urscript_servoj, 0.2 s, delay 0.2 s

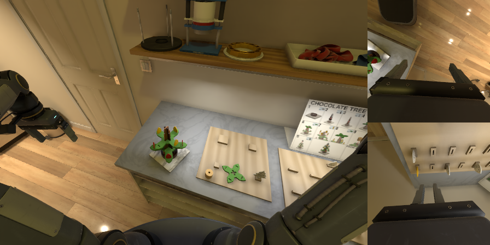R joints 33 23 -48 98 -27 19 61, 157 -727 994, -17 -55 -82, 95 -31 1, 22. L joints 4 11 -25 78 -13 82 -28, 400 463 1164, 0 0 -100, 0 100 0, 110. Torso joints 570. Base. Camera 53 -3 1586, 70 -2 -71, -3 -100 0
servoj([0.5755, 0.4026, -0.8302, 1.7043, -0.4633, 0.3396, 1.0629]) # right
rq_move(204) # right
servoj([0.0680, 0.1945, -0.4440, 1.3680, -0.2256, 1.4310, -0.4847]) # left
rq_move(0) # left
set_torso([0.570])
set_base([0.000, 0.000, 0.0000])

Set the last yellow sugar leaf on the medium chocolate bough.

servoj([0.8186, 0.4787, -0.7181, 1.6577, -0.3567, 0.2590, 0.9604]) # right
servoj([0.0678, 0.1961, -0.4439, 1.3668, -0.2257, 1.4307, -0.4841]) # left
set_base([0.000, 0.000, 0.0002])
